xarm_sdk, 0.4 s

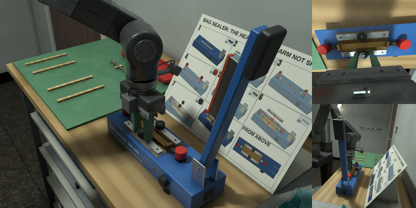R 275 506 79, 0 0 -100, 99 10 -1, 34. Base. Camera 816 198 571, -70 45 -55, 53 85 1
arm.set_servo_cartesian([274.6, 505.5, 78.8, -179.7, 0.1, 95.8])
arm.set_gripper_position(265)
base.move(0.0, 0.0, 0.0)

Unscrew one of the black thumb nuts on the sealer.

arm.set_servo_cartesian([274.0, 505.7, 78.9, -179.7, 0.1, 90.2])
